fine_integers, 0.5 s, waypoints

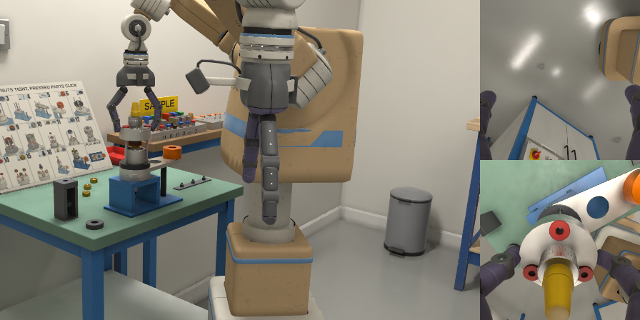R 323 -138 213, 0 0 -100, -96 -29 0, 70, tips 0 -45 146, 0 41 146. L 146 616 285, 0 0 -100, 0 -100 0, 126, tips 0 75 146, 0 -74 147. Base. Camera 257 1225 473, -14 -96 -24, -99 13 5
32314,-13850,21257,25242,-18684,-62,6953,0,-4484,14573,0,4129,14630,14605,61622,28542,31398,0,-35,12610,0,7456,14601,0,-7409,14653,0,0,0

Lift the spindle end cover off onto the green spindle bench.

32328,-13830,24972,25235,-18691,-60,5502,0,-2045,14180,0,556,13729,14581,61668,28518,31393,1,-43,12610,0,7458,14601,0,-7410,14652,-7,-8,-2
